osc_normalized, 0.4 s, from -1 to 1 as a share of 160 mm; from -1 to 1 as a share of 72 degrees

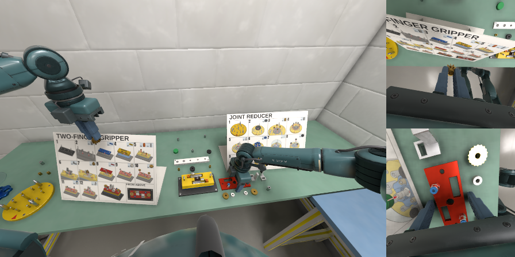R 460 -163 12, 0 1 -100, -98 -21 0, 69. L 393 349 329, 0 0 -100, -1 -100 0, 12. Base. Head 5 38. Camera 115 8 597, 78 7 -62, 9 -100 0

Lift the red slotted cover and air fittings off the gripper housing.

[0.003, 0.000, 0.209, 0.000, 0.000, 0.000, -0.26, 0.000, 0.000, 0.000, 0.000, 0.000, 0.000, 1.00, 0.000, 0.000, 0.000, 0.000, 0.000]
